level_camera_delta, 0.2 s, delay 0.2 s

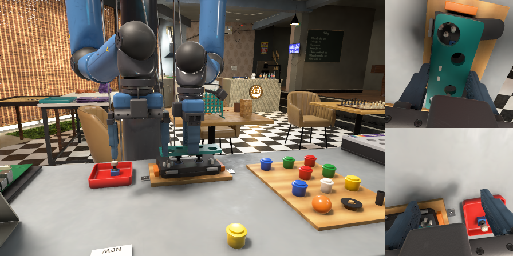R -110 167 507, 0 100 -1, -98 0 -21, 94. L -3 189 626, 0 100 0, -21 0 98, 57. Base. Camera 275, 0 22 97, 100 -1 0

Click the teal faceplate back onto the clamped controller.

R500500500 L499510497500500500490 B500500500
